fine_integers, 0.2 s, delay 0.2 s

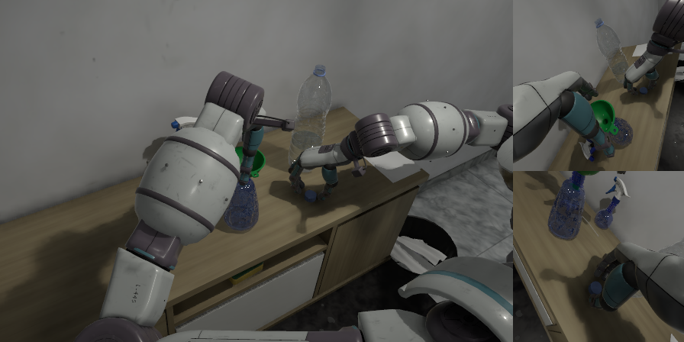R 648 -9 30, 0 0 -100, 87 50 0, 44, tips 22 27 153, 34 91 154, 9 92 154. L 666 192 218, 0 0 -100, -77 64 0, 118, tips 21 11 152, 30 -126 155, 6 -127 154. Camera 30 639 889, 59 -44 -68, -54 -84 7
64769,-866,2972,15730,27193,12,4393,2168,2698,15309,3374,9108,15426,875,9154,15399,66604,19201,21844,-13289,28460,-73,11755,2134,1123,15249,2979,-12622,15470,582,-12723,15442

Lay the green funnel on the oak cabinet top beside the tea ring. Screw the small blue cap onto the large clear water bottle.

64769,-826,2302,15741,27179,28,4533,2170,2510,15307,3378,9094,15429,869,9141,15403,66558,19202,21078,-13289,28471,-80,11639,2143,969,15329,2990,-12694,15414,578,-12694,15445
